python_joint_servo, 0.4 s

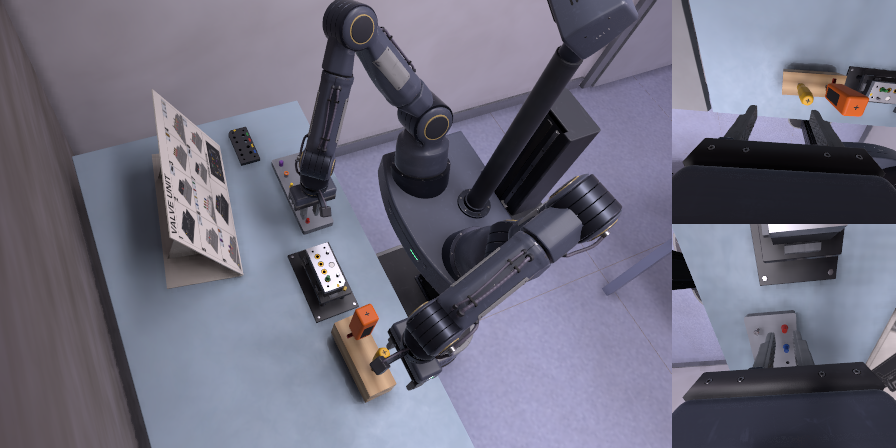R joints 3 37 12 122 -51 36 -38, 375 -161 71, 0 0 -100, 100 -1 0, 25. L joints -37 13 -53 99 -9 68 -12, 407 329 281, 0 0 -100, 0 -100 0, 76. Torso joints 596. Base. Camera 773 490 1349, -30 -40 -86, -90 42 12
right.servo_j([0.057, 0.637, 0.208, 2.129, -0.882, 0.622, -0.658])
right.gripper.move(0.025)
left.servo_j([-0.642, 0.232, -0.925, 1.724, -0.160, 1.190, -0.211])
left.gripper.move(0.076)
torso.move(0.596)
base.move(0.000, 0.000, 0.000)

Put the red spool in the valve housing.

right.servo_j([0.052, 0.648, 0.197, 2.129, -0.896, 0.611, -0.645])
